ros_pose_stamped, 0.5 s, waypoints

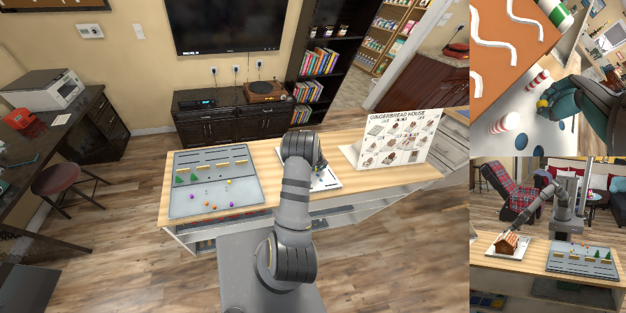R 429 -367 873, 3 -1 -100, 0 -100 1, 10, tips 12 28 104, 20 51 105, 6 51 105. Base. Camera 16 145 1554, 64 -11 -76, -17 -98 0
pose: {position: {x: 0.4288, y: -0.3671, z: 0.8726}, orientation: {x: 1.000, y: -0.002, z: 0.016, w: 0.004}}
gripper: {position: 0.0103}
thumb: {thumb_x: 0.0125, thumb_y: 0.0280, thumb_z: 0.1044}
index: {index_x: 0.0202, index_y: 0.0513, index_z: 0.1053}
middle: {middle_x: 0.0056, middle_y: 0.0505, middle_z: 0.1045}
base: {forward: 0.0000, left: 0.0000, turn_left: 0.000}

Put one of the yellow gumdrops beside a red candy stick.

pose: {position: {x: 0.4291, y: -0.3669, z: 0.8882}, orientation: {x: 1.000, y: -0.002, z: 0.019, w: 0.004}}
gripper: {position: 0.0195}
thumb: {thumb_x: 0.0124, thumb_y: 0.0225, thumb_z: 0.1044}
index: {index_x: 0.0204, index_y: 0.0570, index_z: 0.1054}
middle: {middle_x: 0.0055, middle_y: 0.0566, middle_z: 0.1045}
base: {forward: 0.0000, left: 0.0002, turn_left: 0.000}
